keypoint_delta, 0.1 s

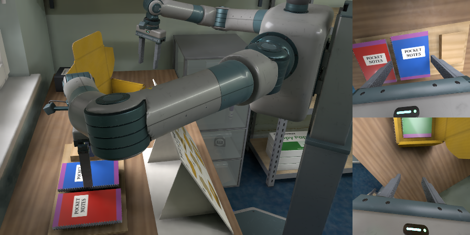R -111 583 1498, -10 99 4, -84 -10 54, 70. L -237 643 814, 0 100 1, -16 -1 99, 128. Base. Camera 1492, 1 50 87, 100 -3 0

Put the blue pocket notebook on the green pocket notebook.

R500500500500499499500499499 L500500501501503498501499498 B500500500
